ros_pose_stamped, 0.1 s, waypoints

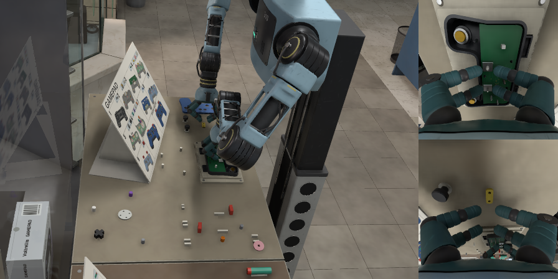R 209 -195 25, 3 34 -94, -100 9 0, 18, tips 19 -17 109, 19 17 109, -19 17 109, -19 -17 109. L 180 1 21, 0 0 -100, 100 -1 0, 15, tips 19 15 110, 19 -16 110, -19 -16 110, -19 15 110. Base. Camera 520 1326 1069, -18 -79 -58, -98 13 12
right_pose: {position: {x: 0.2087, y: -0.1949, z: 0.0255}, orientation: {x: -0.664, y: 0.727, z: 0.116, w: 0.130}}
right_gripper: {position: 0.0181}
right_thumb: {thumb_x: 0.0186, thumb_y: -0.0169, thumb_z: 0.1094}
right_index: {index_x: 0.0186, index_y: 0.0174, index_z: 0.1094}
right_middle: {middle_x: -0.0186, middle_y: 0.0168, middle_z: 0.1090}
right_ring: {ring_x: -0.0186, ring_y: -0.0170, ring_z: 0.1092}
left_pose: {position: {x: 0.1801, y: 0.0012, z: 0.0206}, orientation: {x: -0.712, y: -0.702, z: 0.000, w: 0.003}}
left_gripper: {position: 0.0149}
left_thumb: {thumb_x: 0.0186, thumb_y: 0.0150, thumb_z: 0.1097}
left_index: {index_x: 0.0186, index_y: -0.0160, index_z: 0.1099}
left_middle: {middle_x: -0.0186, middle_y: -0.0159, middle_z: 0.1100}
left_ring: {ring_x: -0.0186, ring_y: 0.0147, ring_z: 0.1099}
base: {forward: 0.0000, left: 0.0000, turn_left: 0.000}

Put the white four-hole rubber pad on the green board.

right_pose: {position: {x: 0.2091, y: -0.1946, z: 0.0258}, orientation: {x: -0.664, y: 0.727, z: 0.116, w: 0.129}}
right_gripper: {position: 0.0180}
right_thumb: {thumb_x: 0.0186, thumb_y: -0.0174, thumb_z: 0.1087}
right_index: {index_x: 0.0186, index_y: 0.0170, index_z: 0.1093}
right_middle: {middle_x: -0.0186, middle_y: 0.0171, middle_z: 0.1092}
right_ring: {ring_x: -0.0186, ring_y: -0.0168, ring_z: 0.1092}
left_pose: {position: {x: 0.1802, y: 0.0011, z: 0.0216}, orientation: {x: -0.708, y: -0.706, z: 0.001, w: 0.001}}
left_gripper: {position: 0.0180}
left_thumb: {thumb_x: 0.0186, thumb_y: 0.0176, thumb_z: 0.1096}
left_index: {index_x: 0.0186, index_y: -0.0175, index_z: 0.1098}
left_middle: {middle_x: -0.0186, middle_y: -0.0172, middle_z: 0.1099}
left_ring: {ring_x: -0.0186, ring_y: 0.0176, ring_z: 0.1098}
base: {forward: 0.0004, left: 0.0006, turn_left: 0.000}
